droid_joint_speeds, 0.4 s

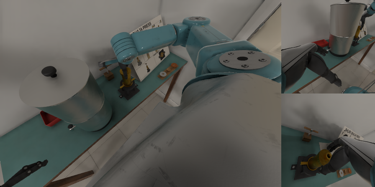R joints 78 61 -76 135 44 -107 106, 440 -290 190, 0 -1 -100, 76 -64 1, 73, tips 16 2 125, 21 91 126, 4 91 125. L joints -25 57 15 137 86 -50 16, 313 205 152, -22 -63 -75, -94 33 0, 96, tips 15 12 123, 21 -106 124, 4 -106 125. Torso joints 269. Base. Camera 129 -52 569, 35 -40 -85, -76 -65 0

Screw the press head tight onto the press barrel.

[-0.08, 0.74, 0.05, 0.02, 0.31, 1.68, -1.97, 0.23, 0.000, 0.000, 0.000, 0.000, 0.000, 0.000, 0.000, 0.000, 0.000, 0.01, 0.00, 0.00, -0.01, 0.00, 0.00, 0.00, 0.00, 0.000, 0.000, 0.000, 0.000, 0.000, 0.000, 0.000, 0.000, 0.000, 0.000, 0.000, 0.000, 0.000]
